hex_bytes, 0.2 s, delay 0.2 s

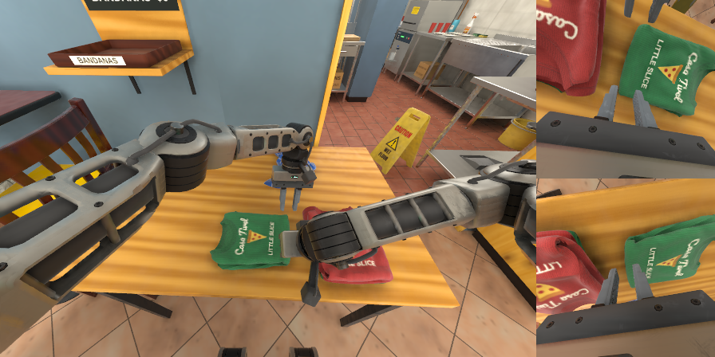R 71 440 194, -10 94 33, -99 -8 -8, 24. L 61 438 321, -6 94 -35, -100 -8 -4, 27. Base. Head 0 45. Camera 526, 0 71 71, 100 0 0

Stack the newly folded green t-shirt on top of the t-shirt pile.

8017EF7D27CD812726BB58018657D7875812722C17800800800800800
